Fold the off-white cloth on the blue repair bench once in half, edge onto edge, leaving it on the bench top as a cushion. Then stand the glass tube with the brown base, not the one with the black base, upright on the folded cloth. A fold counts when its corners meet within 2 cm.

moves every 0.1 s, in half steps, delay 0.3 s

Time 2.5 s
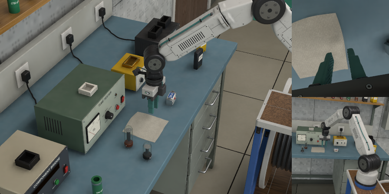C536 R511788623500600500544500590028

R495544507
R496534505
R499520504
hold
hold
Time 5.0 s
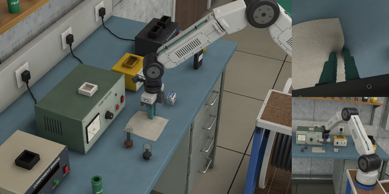C536 R509798625500600500544500590014

hold
hold
hold
R502504501503500499497
hold
hold
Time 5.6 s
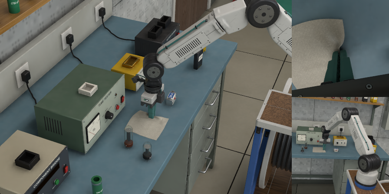C536 R509798625499600499544501590002

hold
R500488496
R497468490
R491452479503500499500
R484448468503500497500
R479458455503500497500
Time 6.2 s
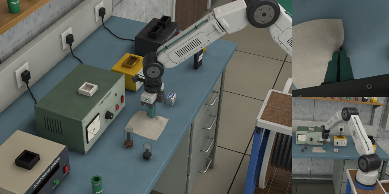C536 R509796624500600500544500590002

R473472447505500498500
R473492442505500498500
R476508446505500498500
R479524454505500498500
R480532462
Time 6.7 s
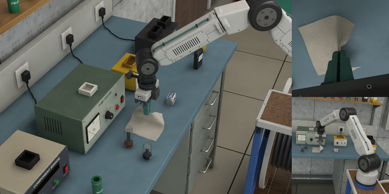C536 R504786613502600504544495590002

R485536471503500499500
R490532481
R495518490
R499504497
hold
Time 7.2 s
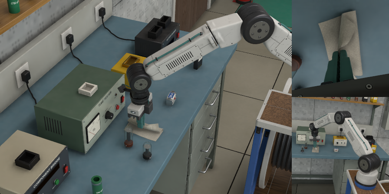C536 R499793602504600508544491589002

hold
R500500500500500500520
hold
hold
hold
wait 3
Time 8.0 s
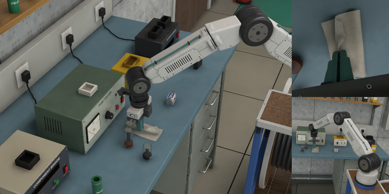C536 R498795601504600508544491589022

hold
R495492490492500505500
R491482479484500509500
R490466477
R490454477496500500500
R495436485
